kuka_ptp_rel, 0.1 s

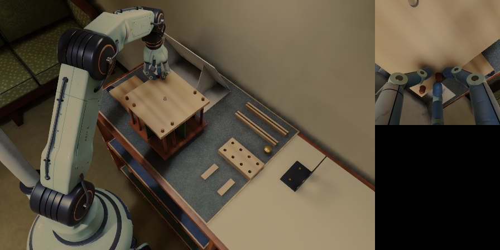R joints -27 34 79 -4 64 -77, 517 251 1065, 0 -4 -100, -27 96 -4, 23, tips 0 -19 147, 17 10 146, -17 10 146. Torso joints 322. Base. Camera 62 -398 1876, 38 40 -83, 73 -69 0

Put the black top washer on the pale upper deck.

PTP_REL {A1 -0.01, A2 -0.04, A3 -0.05, A4 0.00, A5 0.10, A6 0.00}
GRIP(20.2)
SET_middle({middle_x 0.6, middle_y -1.3, middle_z -0.2})
